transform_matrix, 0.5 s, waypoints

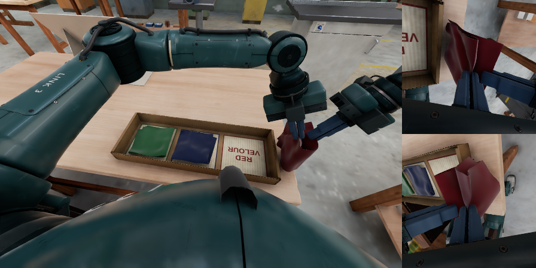R 381 -228 142, -14 51 -85, -1 -86 -51, 2. L 381 -187 141, -14 -51 -85, -1 -86 51, 2. Base. Head 10 52. Camera 103 13 443, 61 11 -79, 17 -98 0
right matrix: 0.991 -0.006 -0.135 0.381 0.064 -0.860 0.507 -0.228 -0.120 -0.511 -0.851 0.142; gripper: 0.002
left matrix: 0.990 -0.012 -0.144 0.381 -0.084 -0.859 -0.506 -0.187 -0.117 0.513 -0.851 0.141; gripper: 0.002
base: 0.000 0.000 0.000
head: 0.175 0.907

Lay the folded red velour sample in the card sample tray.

right matrix: 0.990 -0.008 -0.139 0.382 0.045 -0.927 0.372 -0.108 -0.132 -0.375 -0.918 0.083; gripper: 0.003
left matrix: 0.990 -0.006 -0.144 0.382 -0.098 -0.757 -0.646 -0.072 -0.105 0.653 -0.750 0.064; gripper: 0.003
head: 0.173 0.907
